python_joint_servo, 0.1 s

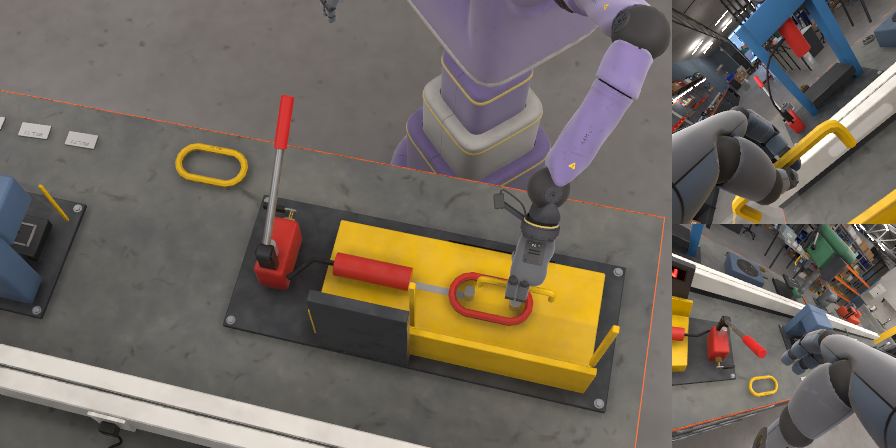R joints 117 4 -85 96 -100 95 -89, 410 60 1452, 0 0 -100, 100 0 0, 83, tips 17 -11 104, 26 92 107, 7 92 107. L joints -19 131 -23 89 80 -22 76, 446 681 1329, 12 13 -98, -70 -69 -18, 0, tips 17 -36 104, 26 -45 105, 7 -45 105. Torso joints 604. Camera 923 1080 2916, -15 -39 -91, -86 51 -7
right.servo_j([2.044, 0.071, -1.492, 1.673, -1.741, 1.653, -1.553])
right.gripper.move(0.083)
right.move_thumb(0.017, -0.011, 0.104)
right.move_index(0.026, 0.092, 0.107)
right.move_middle(0.007, 0.092, 0.107)
left.servo_j([-0.328, 2.282, -0.399, 1.548, 1.388, -0.384, 1.330])
left.gripper.move(0.000)
left.move_thumb(0.017, -0.036, 0.104)
left.move_index(0.026, -0.045, 0.105)
left.move_middle(0.007, -0.045, 0.105)
torso.move(0.604)

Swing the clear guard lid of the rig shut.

right.servo_j([2.044, 0.069, -1.492, 1.672, -1.742, 1.654, -1.552])
left.servo_j([-0.185, 2.253, -0.467, 1.728, 1.024, -0.462, 1.643])
left.move_thumb(0.018, -0.043, 0.101)
left.move_index(0.026, -0.039, 0.102)
left.move_middle(0.007, -0.044, 0.104)
